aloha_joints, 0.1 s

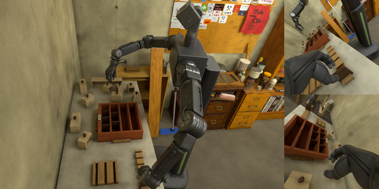R joints 61 50 -75 92 93 -51 -37, 526 -162 231, 0 0 -100, 36 93 0, 30, tips 13 18 105, 20 61 105, 5 61 105, -8 34 55, -18 33 50. L joints 12 84 -68 66 155 -60 -139, 245 539 99, 0 0 -100, -18 98 0, 26, tips 12 -20 105, 20 -59 106, 5 -59 105, -9 -34 56, -18 -33 50. Torso joints 942. Base. Camera 338 1079 1068, -3 -79 -61, -100 -2 9
[0.213, 1.473, -1.189, 1.145, 2.700, -1.053, -2.433, 0.32, 0.012, -0.020, 0.105, 0.020, -0.059, 0.106, 0.005, -0.059, 0.105, -0.009, -0.034, 0.056, -0.018, -0.033, 0.050, 1.063, 0.873, -1.311, 1.613, 1.615, -0.888, -0.641, 0.38, 0.013, 0.018, 0.105, 0.020, 0.061, 0.105, 0.005, 0.061, 0.105, -0.008, 0.034, 0.055, -0.018, 0.033, 0.050, 0.942, 0.000, 0.000, 0.000]

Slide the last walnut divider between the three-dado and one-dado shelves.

[0.217, 1.411, -1.199, 1.079, 2.692, -1.053, -2.453, 0.30, 0.012, -0.022, 0.105, 0.020, -0.057, 0.106, 0.005, -0.057, 0.105, -0.009, -0.034, 0.055, -0.018, -0.033, 0.050, 1.063, 0.873, -1.311, 1.613, 1.615, -0.888, -0.640, 0.38, 0.013, 0.017, 0.104, 0.020, 0.061, 0.105, 0.006, 0.061, 0.105, -0.008, 0.034, 0.055, -0.018, 0.033, 0.050, 0.942, 0.000, 0.000, 0.000]
